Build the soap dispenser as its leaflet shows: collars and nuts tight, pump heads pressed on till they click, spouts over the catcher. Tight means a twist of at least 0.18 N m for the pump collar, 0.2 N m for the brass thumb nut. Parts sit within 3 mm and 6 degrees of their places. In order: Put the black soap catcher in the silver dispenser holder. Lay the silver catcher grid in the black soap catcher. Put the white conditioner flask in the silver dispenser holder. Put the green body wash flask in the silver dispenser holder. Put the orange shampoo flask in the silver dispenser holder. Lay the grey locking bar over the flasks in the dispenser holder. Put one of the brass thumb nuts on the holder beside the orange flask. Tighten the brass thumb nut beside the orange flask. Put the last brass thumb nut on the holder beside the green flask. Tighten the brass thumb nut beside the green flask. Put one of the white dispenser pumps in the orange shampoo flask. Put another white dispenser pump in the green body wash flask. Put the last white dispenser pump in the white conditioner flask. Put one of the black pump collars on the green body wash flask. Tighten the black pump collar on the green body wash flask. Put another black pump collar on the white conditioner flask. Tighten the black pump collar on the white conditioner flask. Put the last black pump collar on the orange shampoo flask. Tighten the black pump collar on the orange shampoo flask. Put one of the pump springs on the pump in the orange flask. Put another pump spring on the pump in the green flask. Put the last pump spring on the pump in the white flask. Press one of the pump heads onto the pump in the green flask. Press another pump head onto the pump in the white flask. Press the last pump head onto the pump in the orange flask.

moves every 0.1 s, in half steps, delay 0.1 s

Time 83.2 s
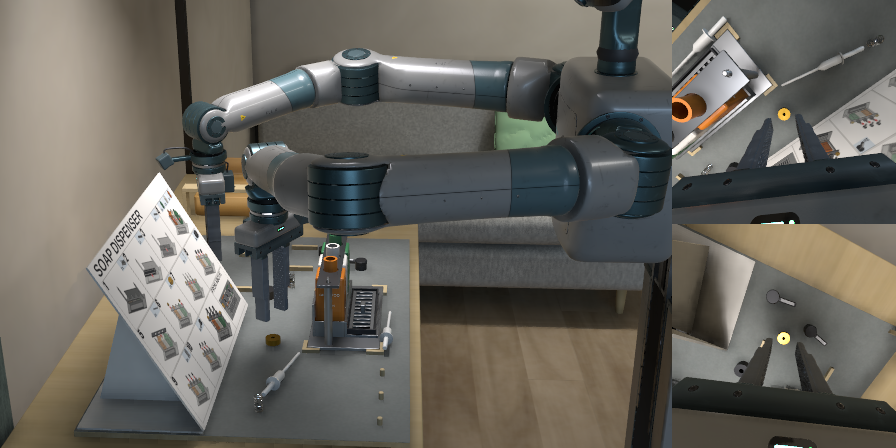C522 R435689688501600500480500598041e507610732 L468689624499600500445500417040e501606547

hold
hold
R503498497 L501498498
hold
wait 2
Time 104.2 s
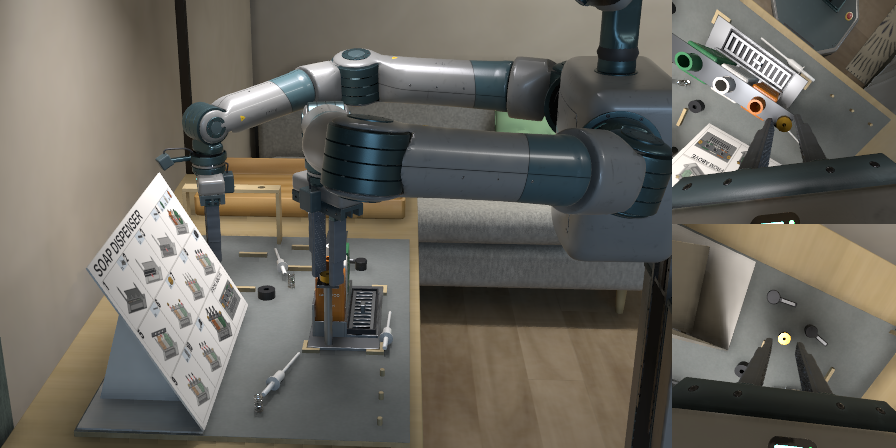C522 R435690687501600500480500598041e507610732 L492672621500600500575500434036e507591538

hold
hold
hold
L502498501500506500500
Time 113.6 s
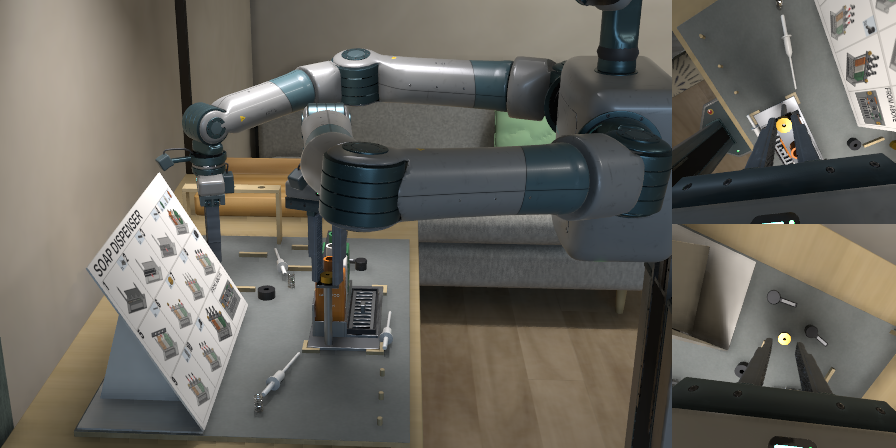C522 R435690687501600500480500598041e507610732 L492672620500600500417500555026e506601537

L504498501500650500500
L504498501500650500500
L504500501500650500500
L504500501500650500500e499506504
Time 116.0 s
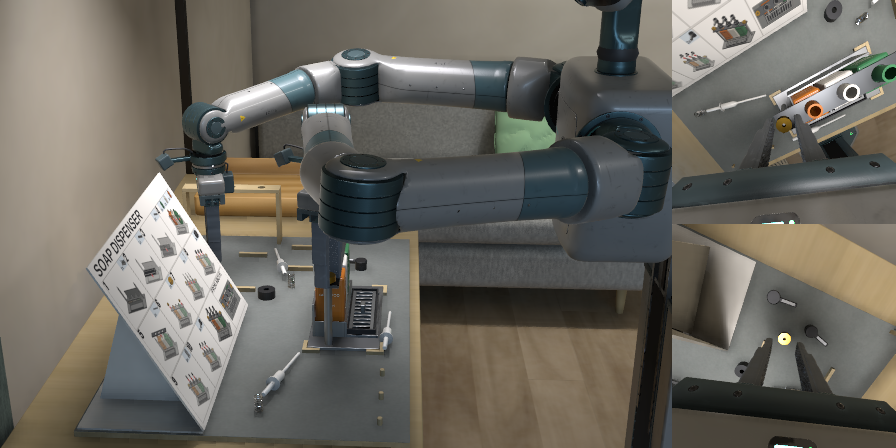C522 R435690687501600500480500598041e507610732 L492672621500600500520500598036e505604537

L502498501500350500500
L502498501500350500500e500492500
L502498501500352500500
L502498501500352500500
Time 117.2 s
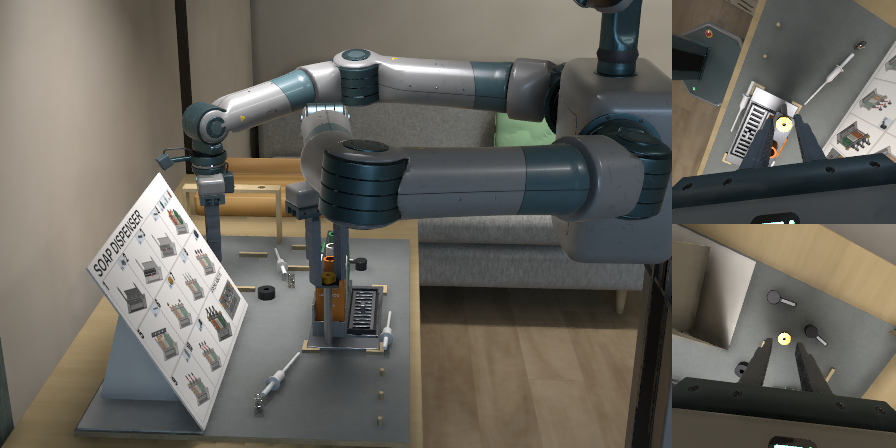C522 R435690687501600500480500598041e507610732 L492672621500600500420500439036e506600537

L502498499499380502500
L502498501499426502464
hold
L502498501500490500500
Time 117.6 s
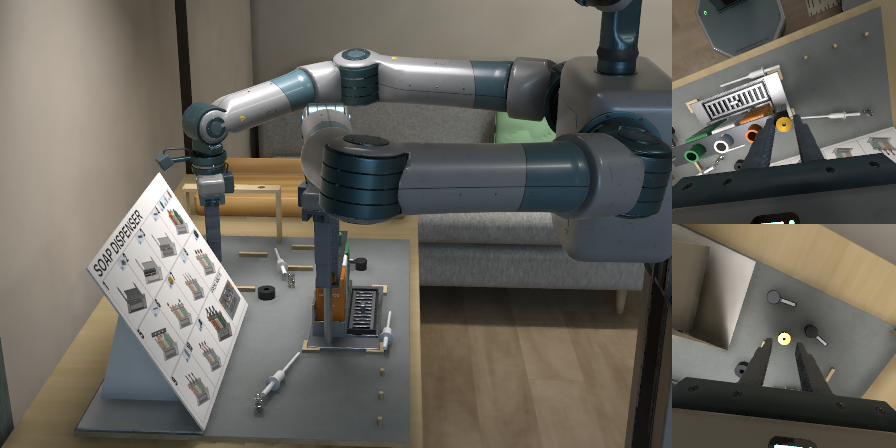C522 R435690687501600500480500598041e507610732 L492672621500600500478500402026e506598537

hold
hold
L502498501500528500500e499498502
L502498501500572500500
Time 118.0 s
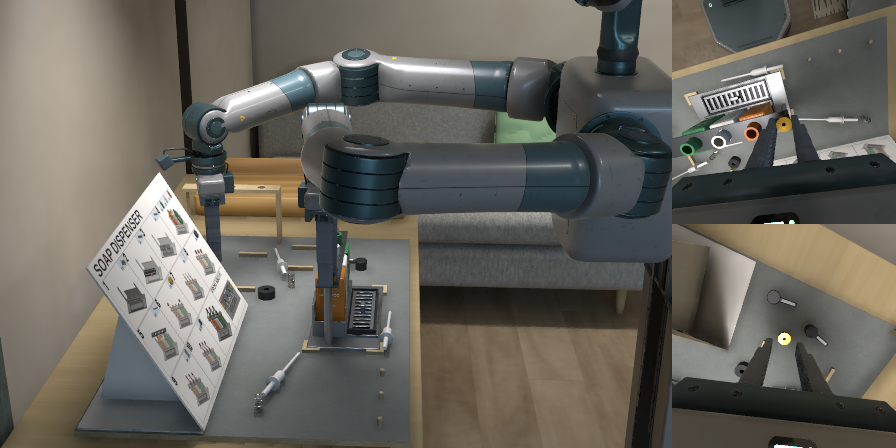C522 R435690687501600500480500598041e507610732 L492672621500600500483500402025e506598537

L502498501500612500500
L502498501500632500500
L502498501500640500500e498512499
L502498501500642500500
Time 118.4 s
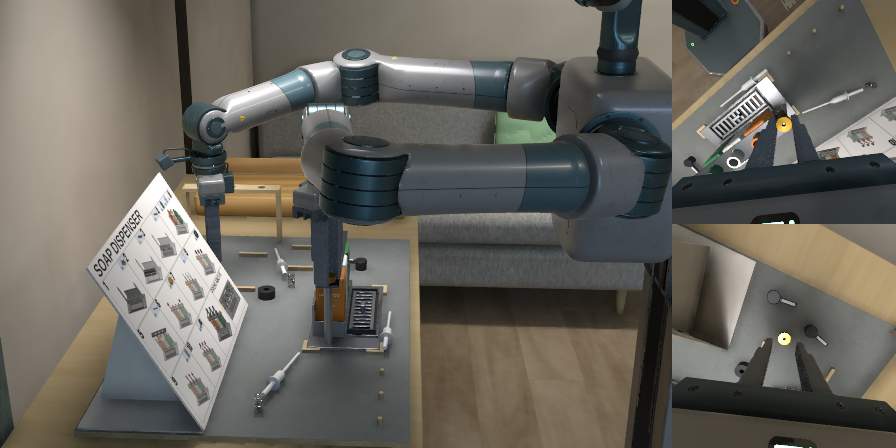C522 R435690687501600500480500598041e507610732 L492672621500600500438500422025e506599537

L502498501500644500500
L502498499500644500500
L502498499500644500500e498514499
L502498499500644500500
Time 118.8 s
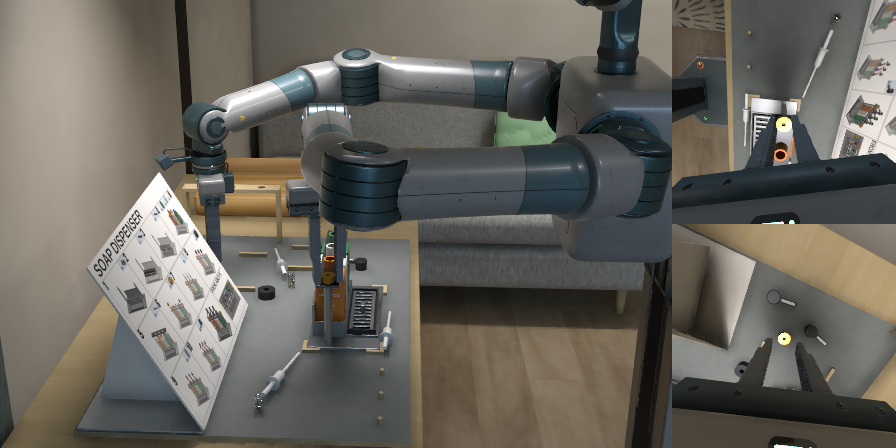C522 R435690687501600500480500598041e507610732 L492672621500600500400500491025e506601537

L502498501500644500500
L502498501500642500500e498508506
L502498501500642500500
L500498500500644500500
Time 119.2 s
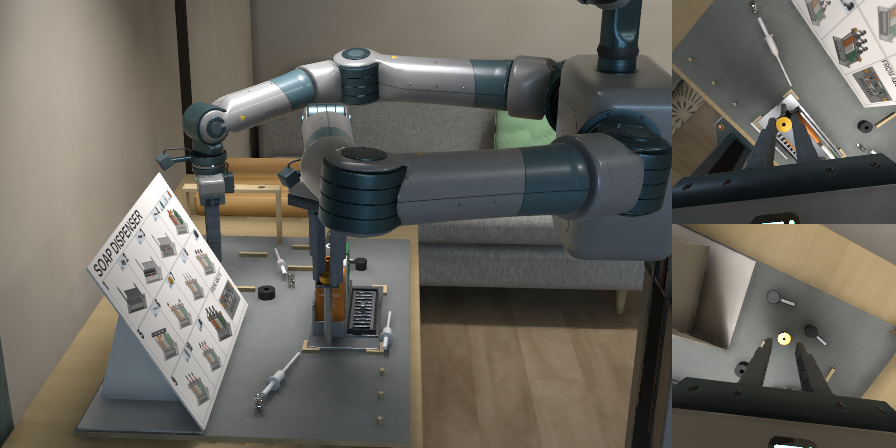C522 R435690687501600500480500598041e507610732 L492672621500600500425500566025e506602537

L500498500500644500500
L500498500500644500500e498510501
L502498501500644500500
L504498501499644502500
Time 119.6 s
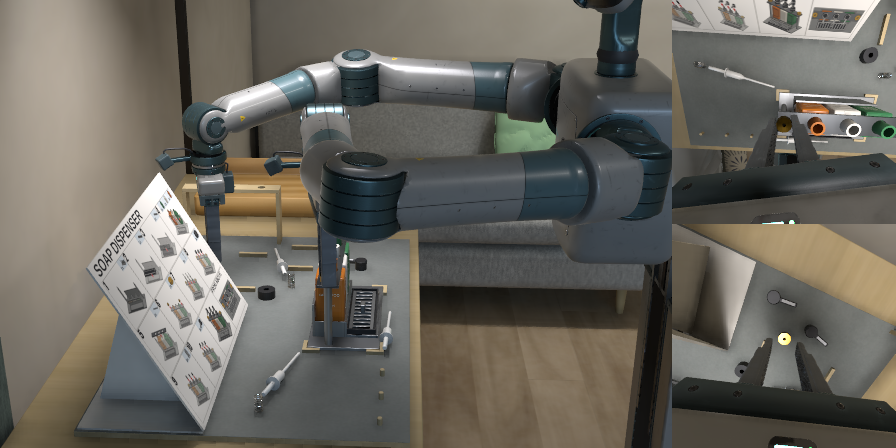C522 R435690687501600500480500598041e507610732 L491672621501600500496500600025e506604537

L504498501499616502500
L504498501500574500500
hold
hold
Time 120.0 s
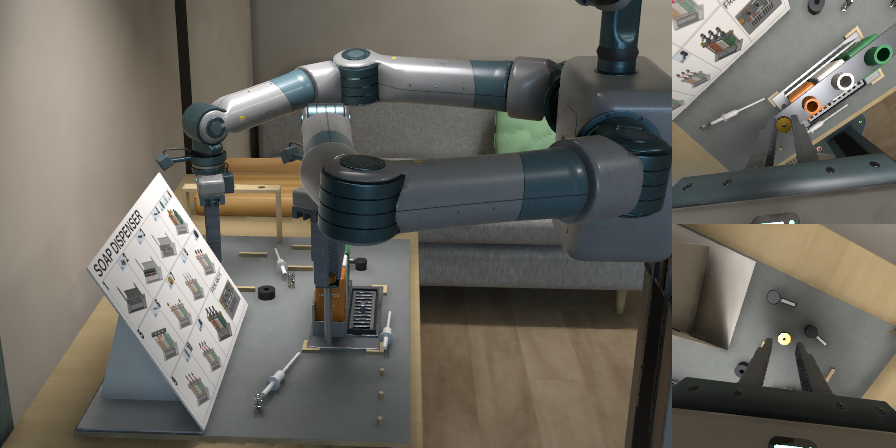C522 R435690687501600500480500598041e507610732 L491672621500600500560500580025e505605537

hold
hold
R504514501 L502498501500502500515
R504532501 L502498501500502500512
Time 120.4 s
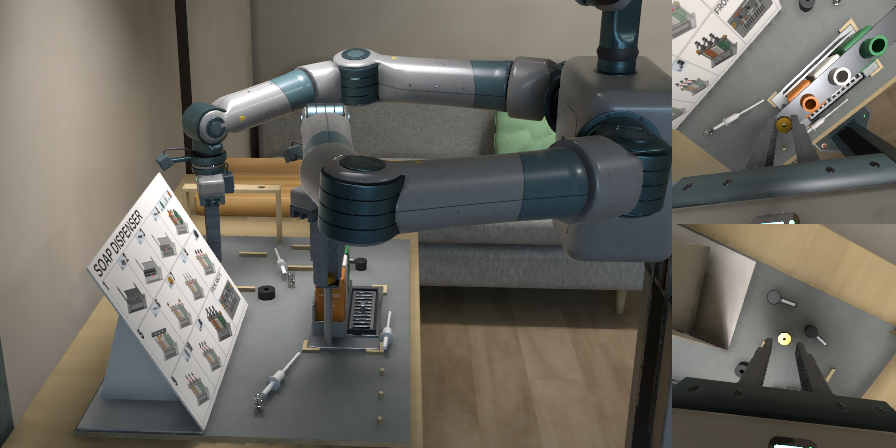C522 R435690687501600500480500598041e507610732 L492672621501600500562500578025e505605537

R504552501
R502562501 L502494501
R502558501 L502476501
R504548501 L504454501
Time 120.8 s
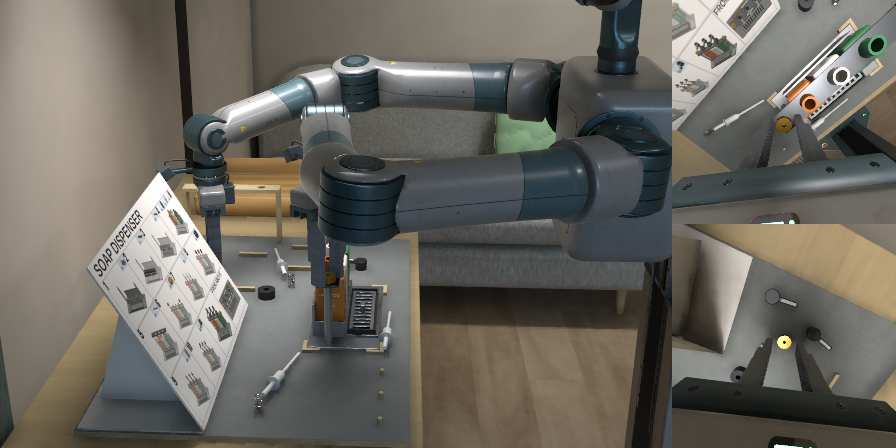C522 R435697687501600500480500598041e507614731 L491672621501600500563500578037e505605537

R504528501 L502438501e503458505
L502434501e503460503
R502502501499500502500 L502452501
L502472501
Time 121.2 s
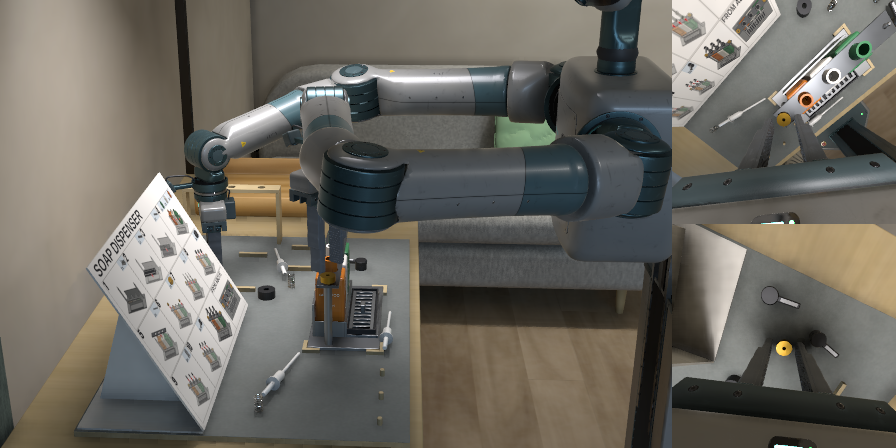C522 R435703688501600500480500598041e507618731 L492663621500600500563500578037e506599538

hold
R502498499500500500460
hold
hold
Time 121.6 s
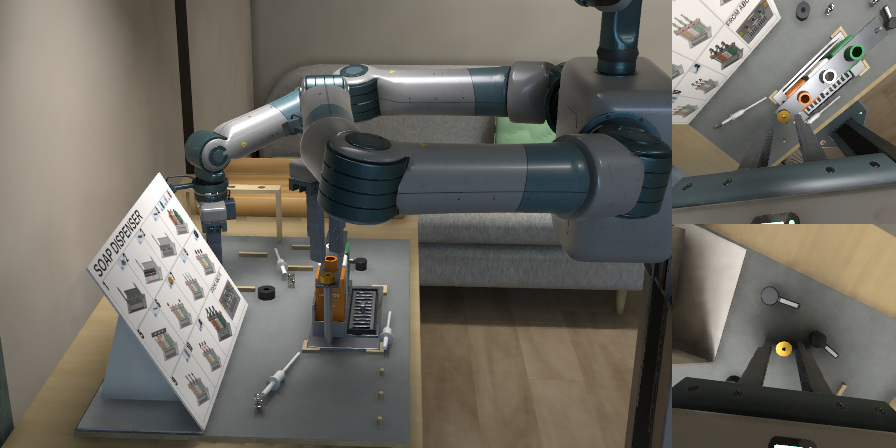C522 R435703688500600500480500598029e507618731 L491661621501600500563500578037e506598538

hold
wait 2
R511476499499496502500 L498496487497488497500
R521454498499492502500 L494494473494474492503
R548428492500480500500 L489500455491454487500
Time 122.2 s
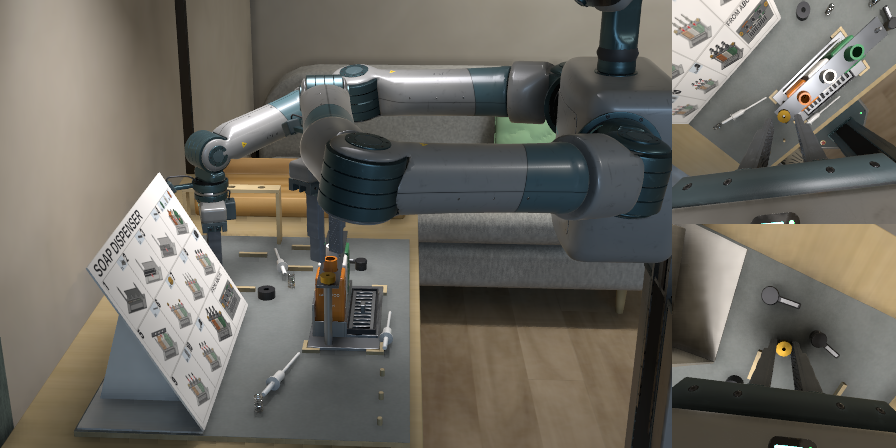C522 R435703687500600500480500598025e507618731 L491661621501600500562500578037e506598538

R577418486500468500500 L488510444491442483494
R600412480501458498500 L483522438491432481500
R611412477501454498500 L482526436492430479500
R616414477501450498500 L482530436492428477500e514524467
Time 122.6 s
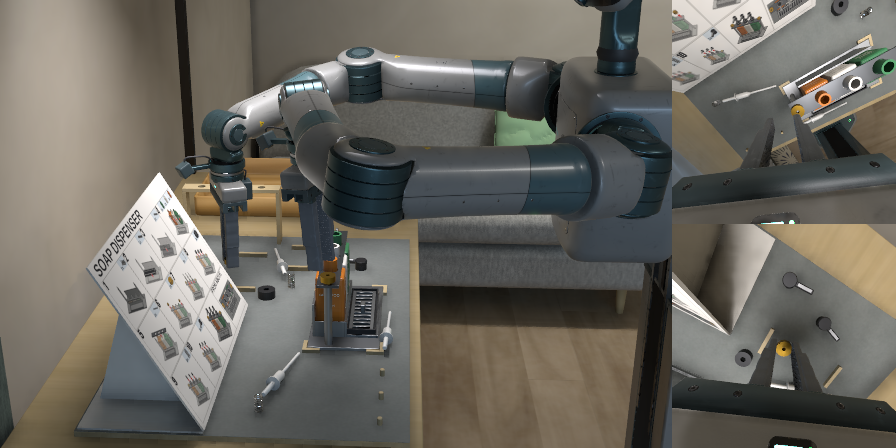C522 R445691686499600500466500594025e510609741 L489662613511599497537499593034e508599534

R620416478501450498500 L482532436495428475500e518524462
R620416476501450498500 L479532437499428475500e521526458
R622416477501450496500e525450535 L479530439501430475497
R622416477501450496500e525446528 L479530439505430476507
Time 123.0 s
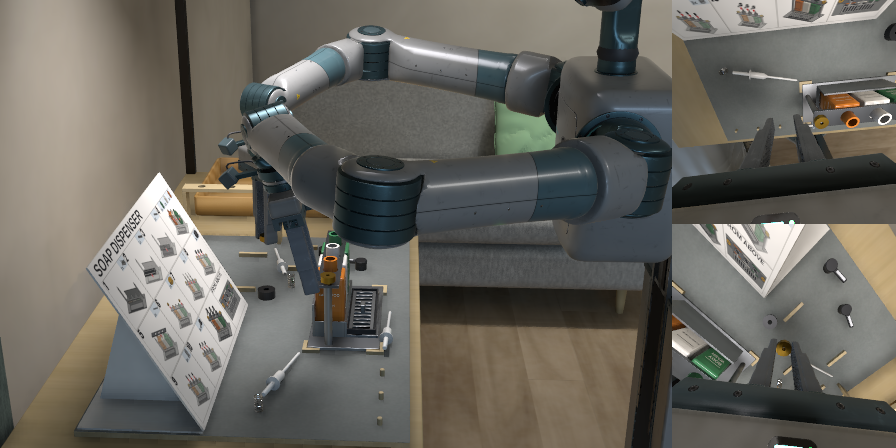C522 R463677682498600500441499581025e515601750 L485668602525597501496500600034e511603527

R620416476501448496500 L478530441507430477500
R618422477499450498500 L476530442509428478500
R611430479499454498500 L475530444511428478500
R590456486501464498500 L473528446512428481500
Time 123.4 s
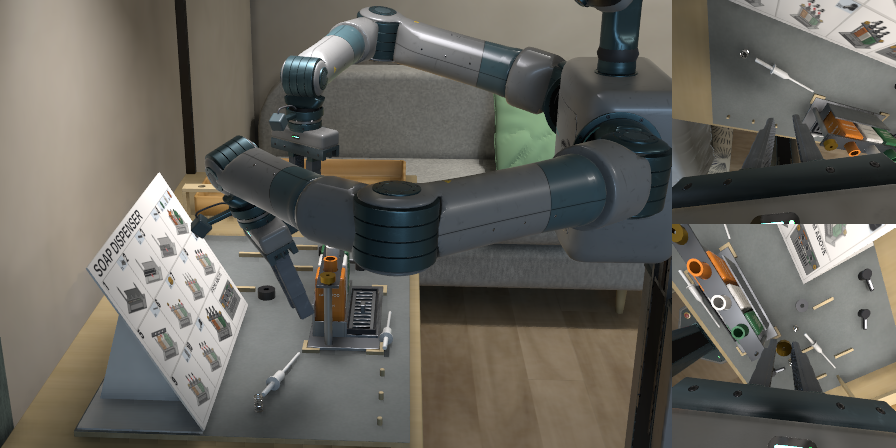C522 R483664678499600500421499561025e519592755 L482673592535592517457500591031e516608518

R564478490501474498500 L472528448514428481496
R537496495 L470526447517430484500
L468528446519430485500e555532444
L468530448521430487500e559528443
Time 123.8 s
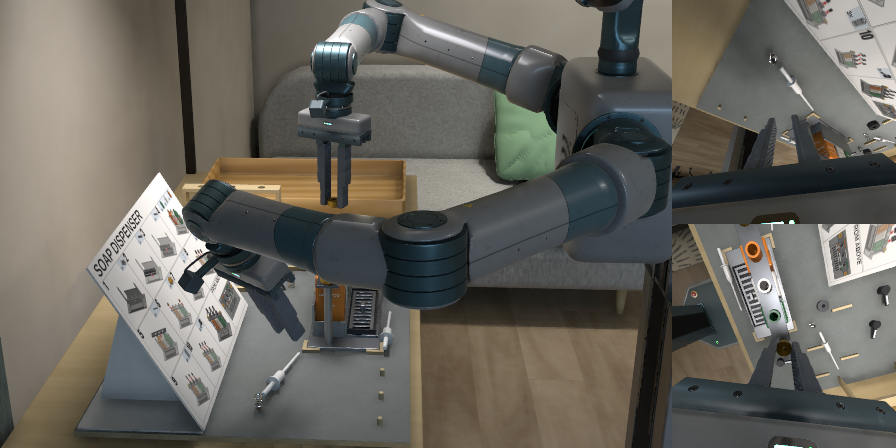C522 R495659676499600500412500547025e521589757 L476678582533585541422500562027e527616506

R504498501501498498500 L468532453520430489500
L476536463517442493500
L482536476514456496500
L491526489509474499500
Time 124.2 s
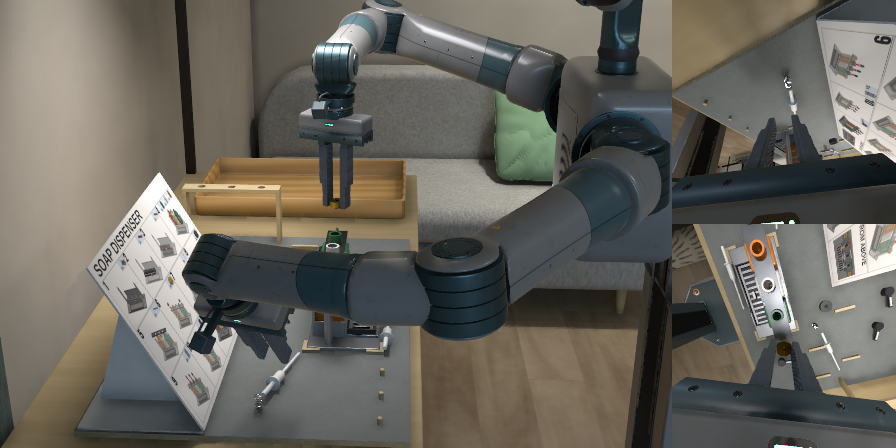C522 R495659676500600500411500546025e521589756 L471684575519578560405501530027e536620498

L497514497504486499500
hold
hold
hold
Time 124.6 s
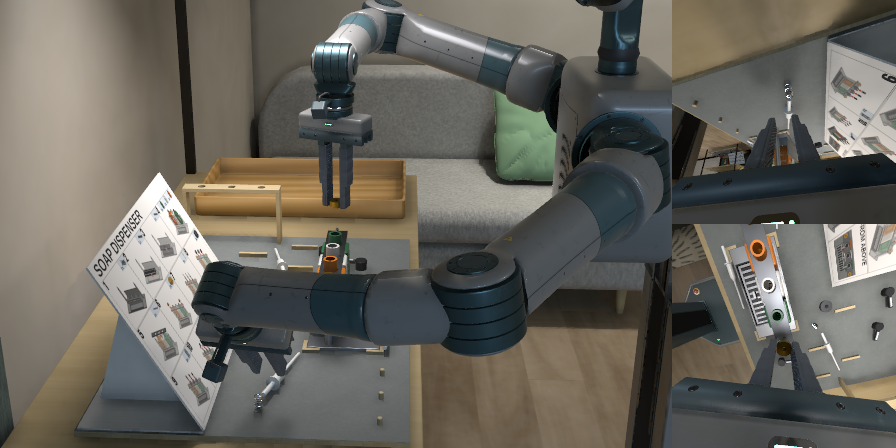C522 R495659676501600500411500546025e521589756 L470687574514576563402500522027e538621497

hold
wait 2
R503500503 L503498505
hold
hold
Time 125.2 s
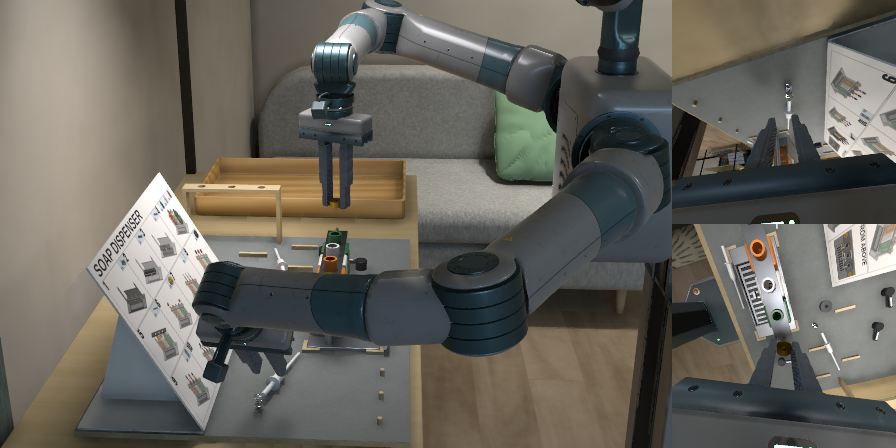C522 R495659676501600500411500546025e521589756 L470687574514576563402500522027e538621497

hold
hold
R503524505
R502546507
R502550507e496528505
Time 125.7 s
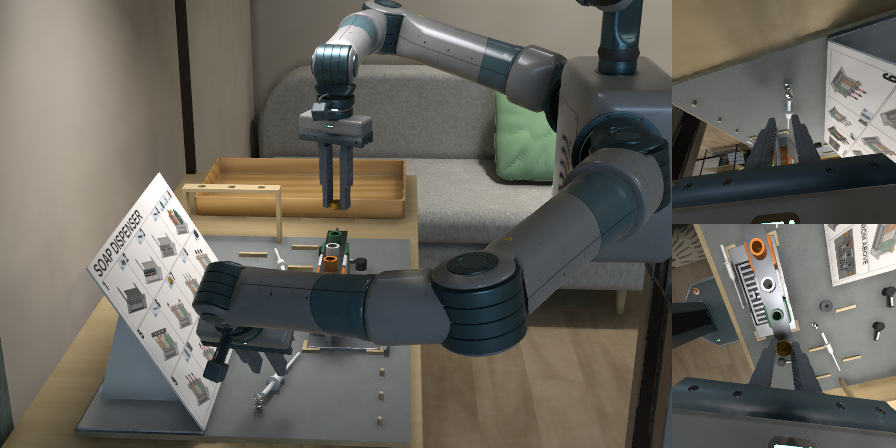C522 R495662676501600500411500546025e520591757 L470687574514576563402500522027e538621497

R501536504
R501522502499500502500
R504514501
R504510501
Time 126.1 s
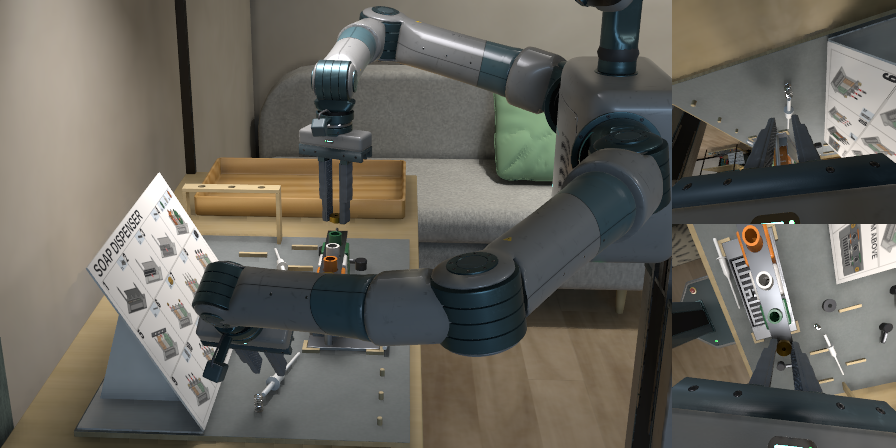C522 R495668676500600500411500546025e520593757 L470687574514576563402500522027e538622497

R503508503
R501504502
hold
hold
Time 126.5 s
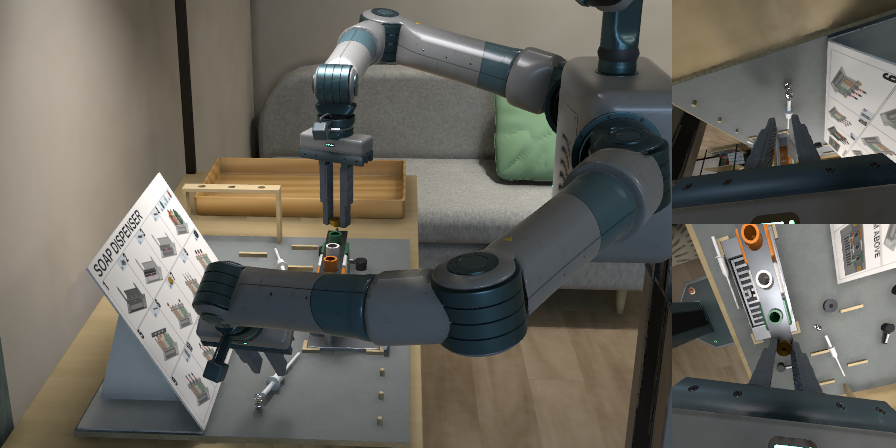C522 R495669677500600500411500546025e520594757 L470687574514576563402500522027e538622497

hold
R501500502
R503502503
R503504503
R504506501
R504508501
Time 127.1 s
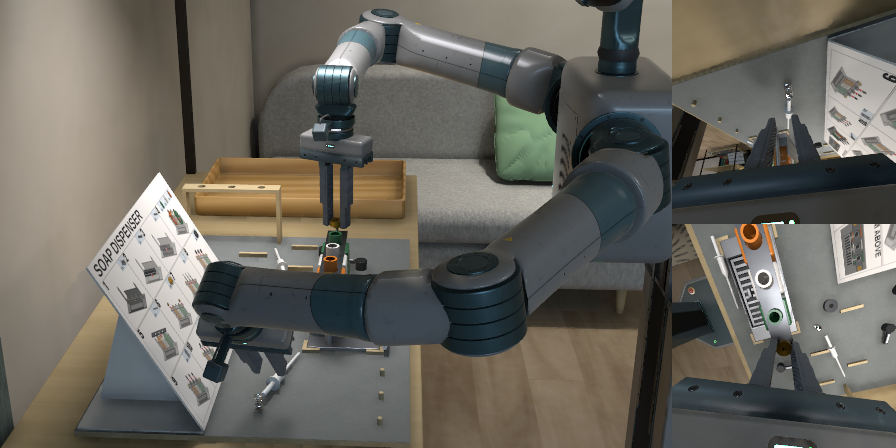C522 R495669677500600500411500546025e520595758 L470687574514576563402500522027e538622497

R504510501
hold
hold
hold
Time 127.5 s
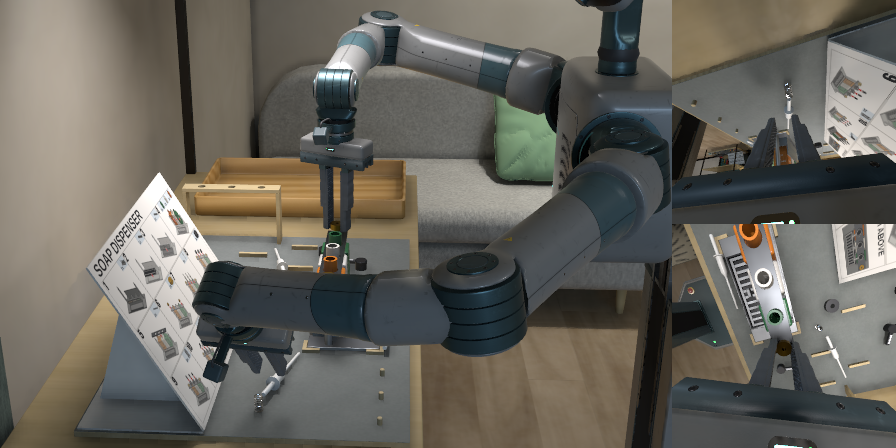C522 R495671677500600500411500546025e520596757 L470687574514576563402500522027e538622497

hold
R502500501
R501502502500508500500
R501502502500546500500
R501502502500592500500e500496500
R501500502500626500500
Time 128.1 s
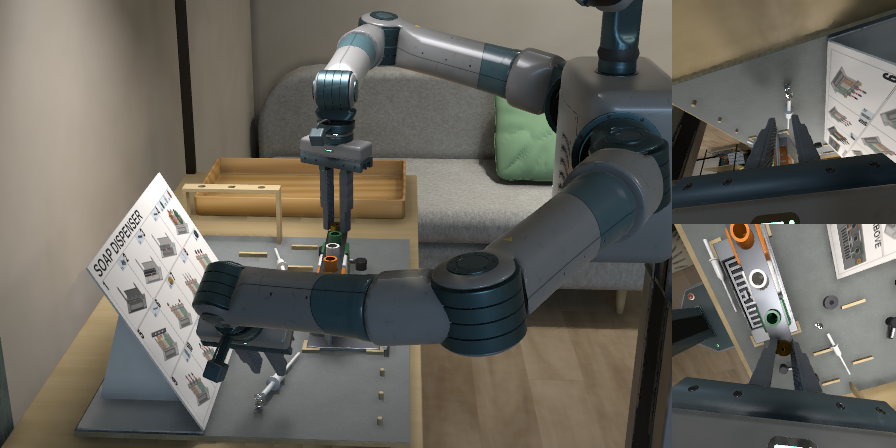C522 R495671677500600500418500557025e520596757 L470687574514576563402500522027e538622497

R501500502500642500500e502486501
R501500502499646502500
R501500502499648502500e501484496
R501500502500648500500
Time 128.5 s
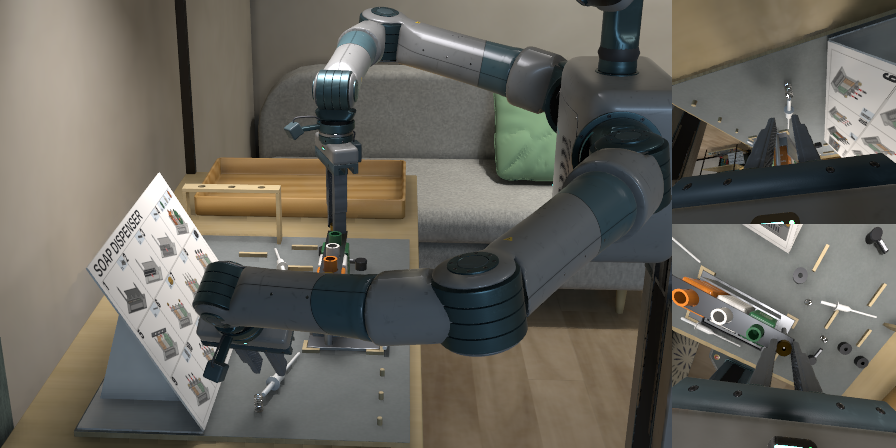C522 R495671677500600500482500598025e520594757 L470687574514576563402500522027e538621497

R501500502500648500500
R503500503500648500500e501484496
R503500503500648500500
R503500503500648500500
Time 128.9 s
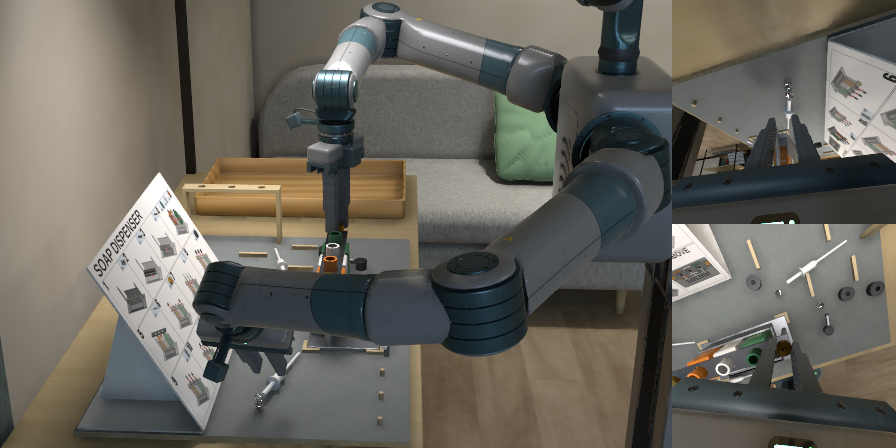C522 R495671677500600500569500573025e521590757 L470687574514576563402500522027e538621497

R503500503500648500500e500484492
R504500501500648500500
R504500501500648500500
R504500501500648500500e500482492
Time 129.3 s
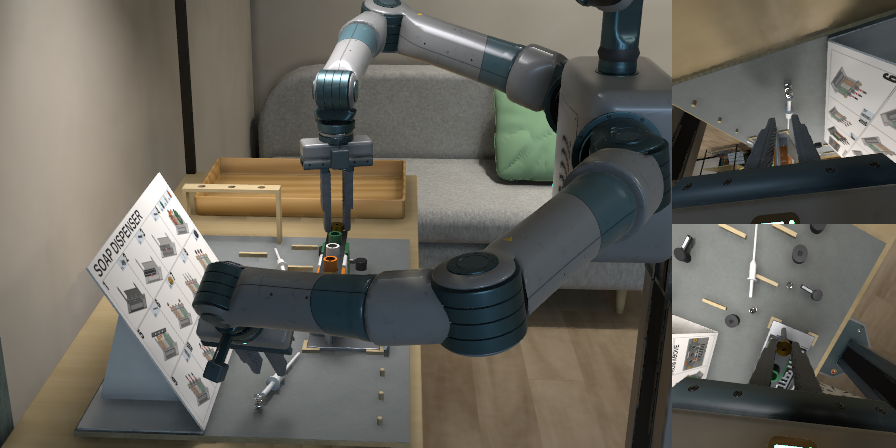C522 R495671677500600500600500508025e521588757 L470687574514576563402500522027e538622497

R502500501500648500500
R502500501500648500500
R502500501500650500500e500478487
R504500501500650500500
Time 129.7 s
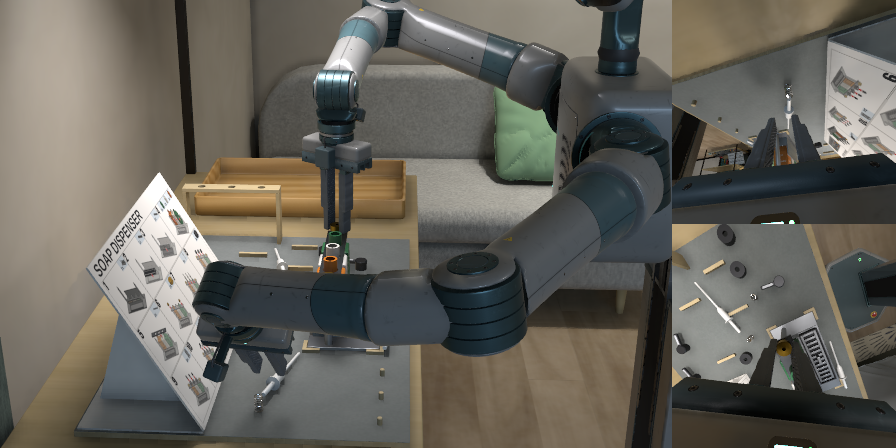C522 R495672677500600500565500424025e522584756 L470687574514576563402500522027e538622497

R502500501500648500500
R502500501500648500500
R502500501500648500500e500478487
R502500501500648500500
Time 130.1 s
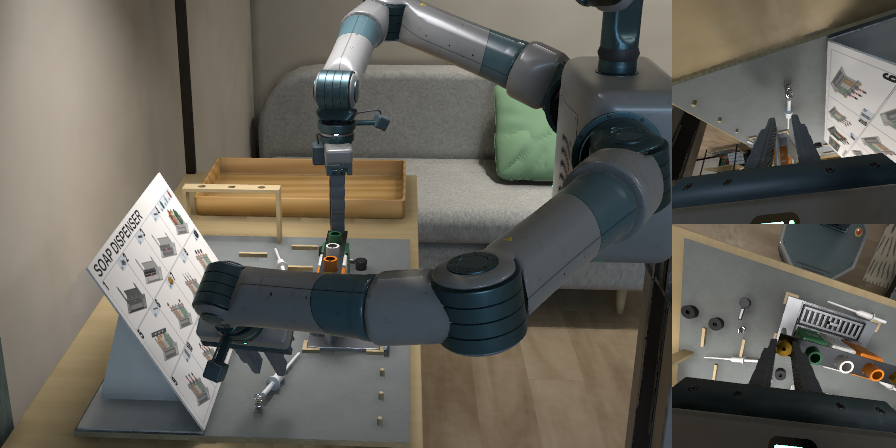C522 R495672677500600500498500400025e522581755 L470687574514576563402500522027e538622497

R502500501500650500500
R502500501500652500500e501474484
R502500501500656500500
R502500501500650500500
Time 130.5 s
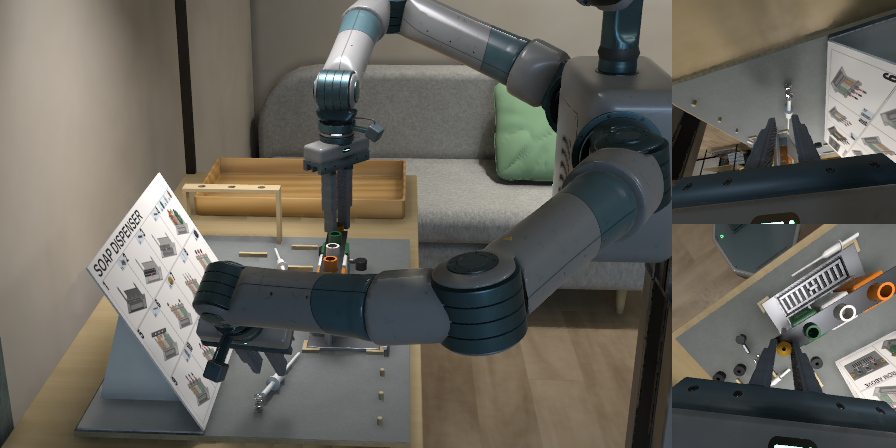C522 R495672677500600500423500436025e522577753 L470687574514576563402500522027e538621497

R502500501500612500500
R502500501500564500500
hold
hold
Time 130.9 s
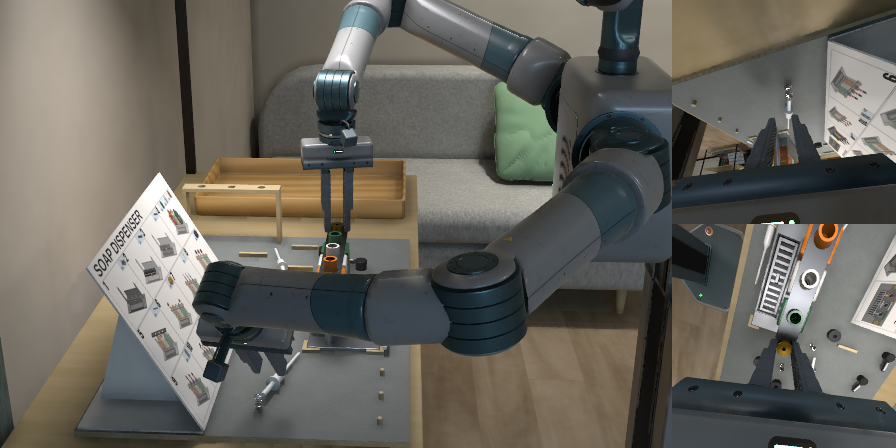C522 R495672677500600500401500489025e523573751 L470687574514576563402500522027e538621497

hold
hold
R502500501500500500514
R502500501500500500511
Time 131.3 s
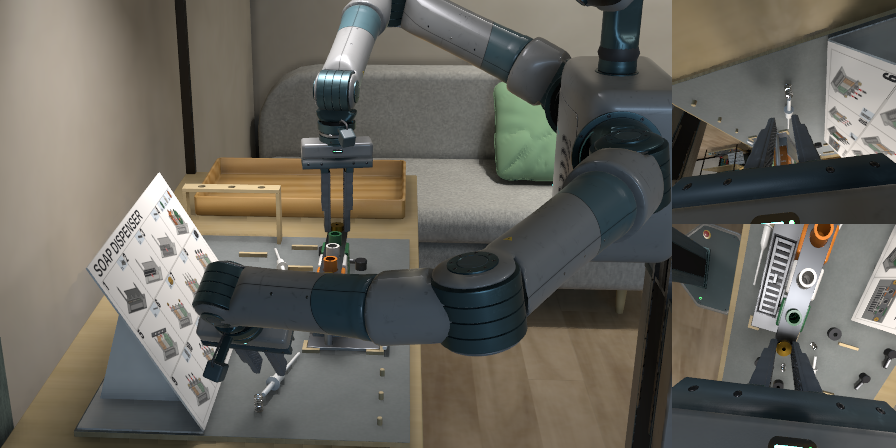C522 R495672677500600500400500491028e523573751 L470687574514576563402500522027e538621497

hold
hold
R503498503498476499500e500504500
R503498503498432499500
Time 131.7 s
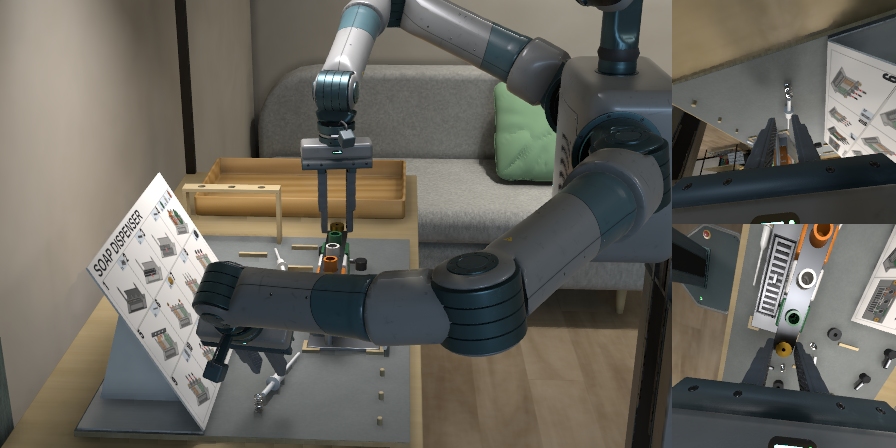C522 R495672676500600500401500489036e523573751 L470687574514576563402500522027e538621497

R501498502500388500500
R501498502500360500500
R501498502500350500500e493530510
R502498501500346500500
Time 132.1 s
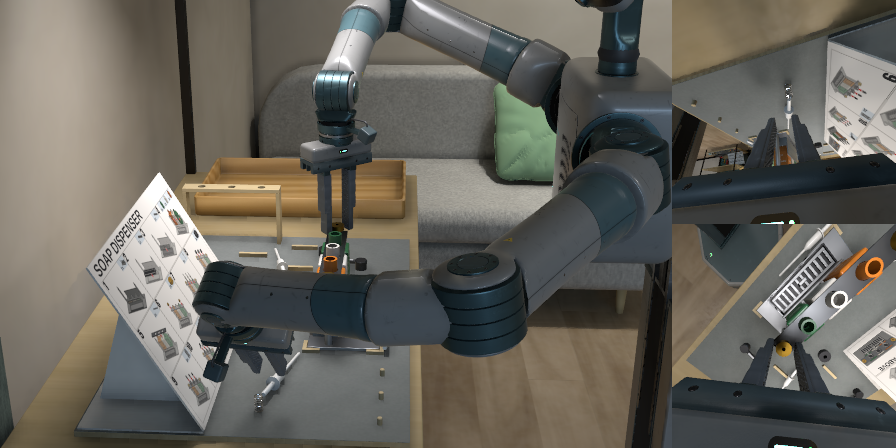C522 R495672676500600500423500436036e523576752 L470687574514576563402500522027e538622497

R504498501500346500500
R503500503500346500500e495530511
R503500503498346499500
R501500502498348499500e497524510
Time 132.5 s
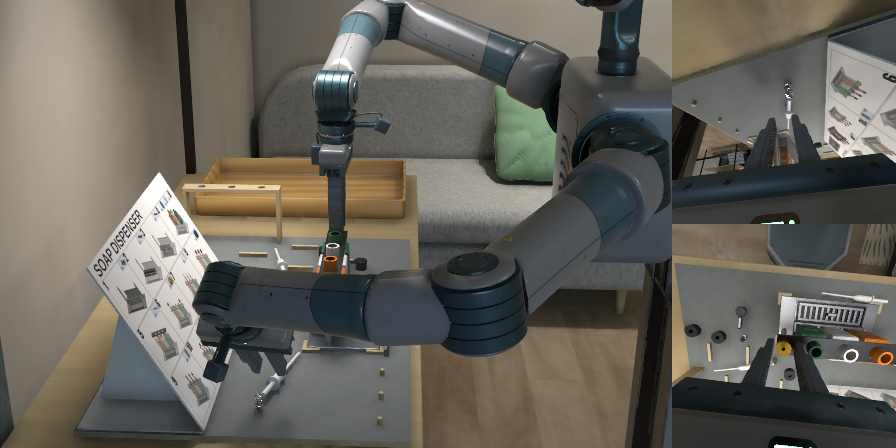C522 R495672676500600501499501400036e522581754 L470687574514576563402500522027e538622497

R501498502498350499500
R501498502500352500500
R502498501499354502500e496522505
R504498501500354500500
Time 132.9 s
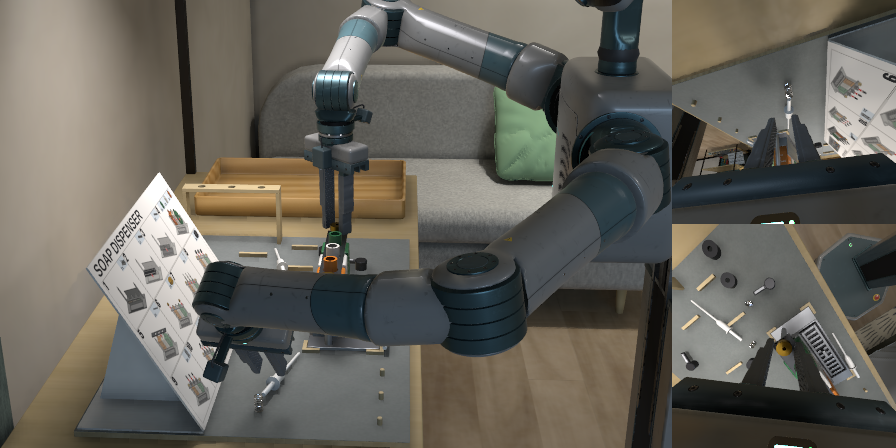C522 R495672677500600500574500433036e521584755 L470687574514576563402500522027e538622497

R504498501500354500500
R501498502500352500500e496522505
R501498502500352500500
R501500502500352500500
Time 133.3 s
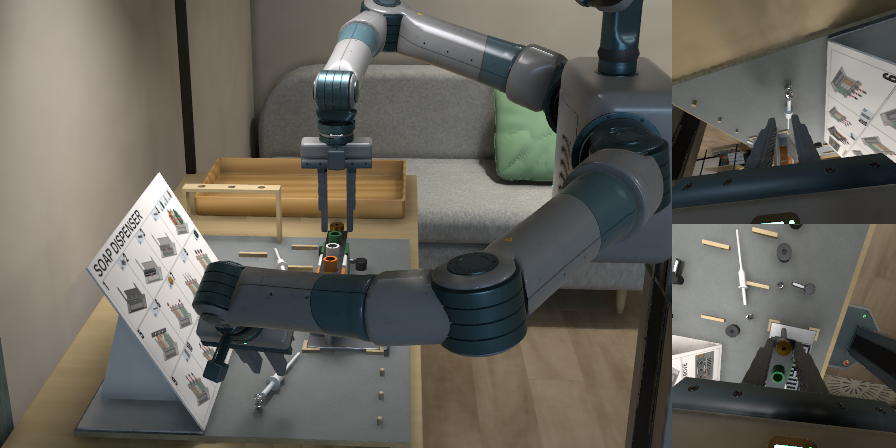C522 R495672677500600500598500520036e521588756 L470687574514576563402500522027e538622497

R503500503500354500500e497518503
R501498502500354500500
R501498502500354500500
R502498501500352500500e497520503
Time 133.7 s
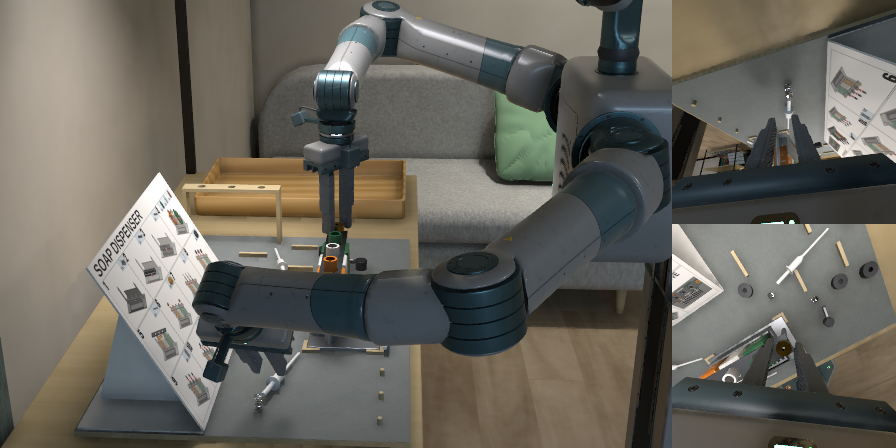C522 R495672677500600500560500580036e521590757 L470687574514576563402500522027e538621497

R502498501500352500500
R502498501500352500500e498514501
R504500501500354500500
R504498501500382500500
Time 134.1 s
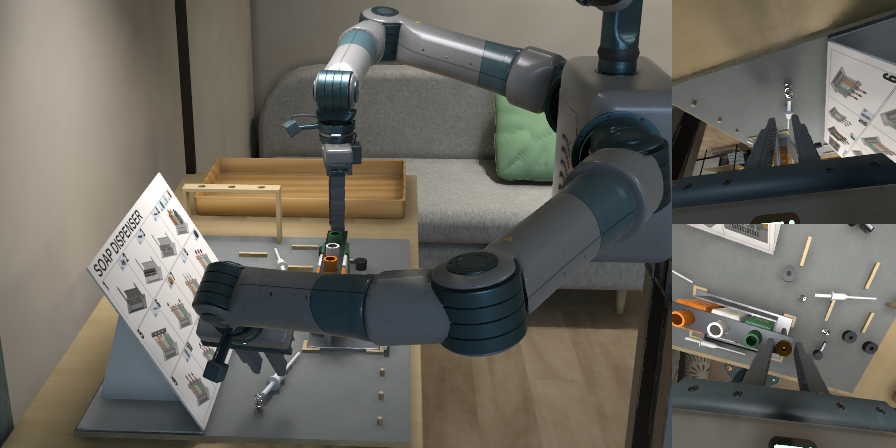C522 R495672677500600500471500596036e520594758 L470687574514576563402500522027e538621497

R503498503500426500464
hold
hold
hold
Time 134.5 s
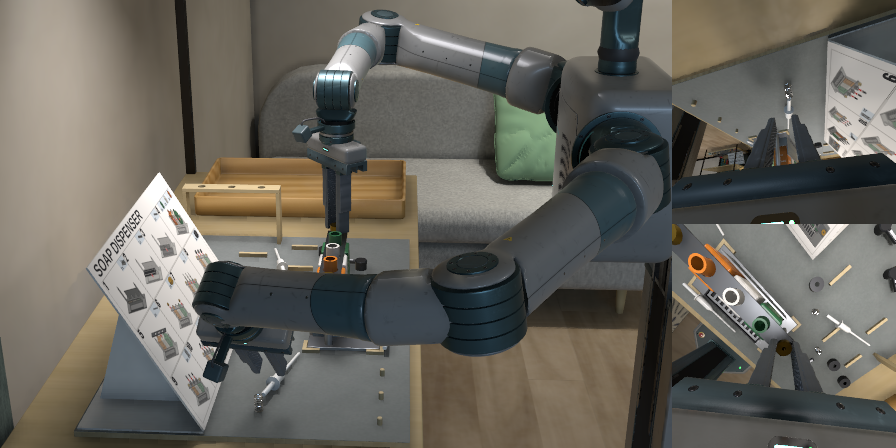C522 R495672677500600500442500582026e520595758 L470687574514576563402500522027e538621497

hold
R502500501500530500500
R502500501500576500500e499490496
R502500501500616500500
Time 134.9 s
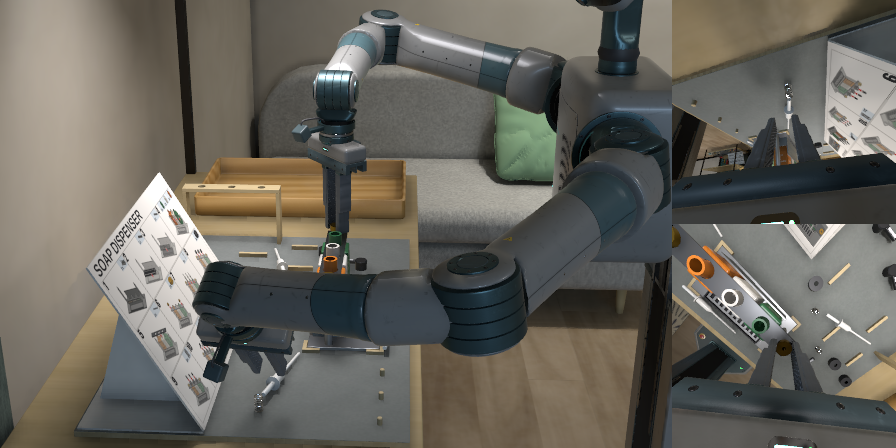C522 R495672677500600500448500586026e520595758 L470687574514576563402500522027e538621497

R501500502500638500500
R501500502500646500500e500486494
R501500502500648500500
R501500502500650500500
